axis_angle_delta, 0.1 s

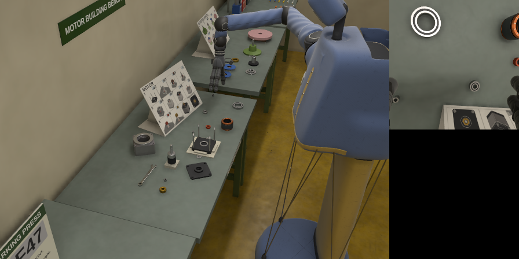R 575 -519 150, -2 26 -97, 25 94 25, 152, tips 0 -92 177, 15 90 178, -15 90 178. Base. Camera 417 1676 1319, 11 -82 -56, -99 -14 0

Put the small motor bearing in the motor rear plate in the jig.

position: 0.6 1.3 0.0; rotation: -0.89 0.12 0.45 2.3; thumb: 0.0 0.0 0.0; index: 0.0 0.0 0.0; middle: 0.0 0.0 0.0
base: 0.0 0.0 0.0
